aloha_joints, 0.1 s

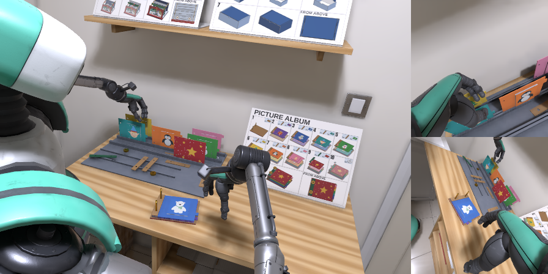R joints 66 32 -63 101 82 -72 -22, 448 16 167, -1 -2 -100, 13 99 -2, 86, tips 15 -4 124, 24 97 126, 6 97 125, -10 41 66, -21 39 60. L joints 44 96 -59 76 102 -25 23, 470 670 150, 28 -18 -94, -77 -63 -11, 21, tips 15 -29 124, 23 -66 125, 6 -65 125, -10 -40 66, -22 -38 59. Torso joints 291. Base. Camera 74 -478 679, 49 75 -45, 86 -51 8
[0.767, 1.673, -1.038, 1.323, 1.784, -0.443, 0.398, 0.22, 0.015, -0.029, 0.124, 0.023, -0.066, 0.125, 0.006, -0.065, 0.125, -0.010, -0.040, 0.066, -0.022, -0.038, 0.059, 1.157, 0.554, -1.094, 1.764, 1.430, -1.248, -0.384, 0.89, 0.015, -0.004, 0.124, 0.024, 0.097, 0.126, 0.006, 0.097, 0.125, -0.010, 0.041, 0.066, -0.021, 0.039, 0.060, 0.291, 0.000, 0.000, 0.000]

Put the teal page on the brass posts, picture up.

[0.760, 1.644, -1.025, 1.278, 1.735, -0.443, 0.450, 0.23, 0.015, -0.029, 0.124, 0.023, -0.066, 0.125, 0.006, -0.065, 0.125, -0.010, -0.040, 0.066, -0.021, -0.038, 0.059, 1.157, 0.555, -1.093, 1.764, 1.431, -1.248, -0.384, 0.89, 0.016, -0.004, 0.124, 0.024, 0.097, 0.126, 0.006, 0.098, 0.125, -0.010, 0.041, 0.066, -0.021, 0.039, 0.060, 0.291, 0.000, 0.000, 0.000]
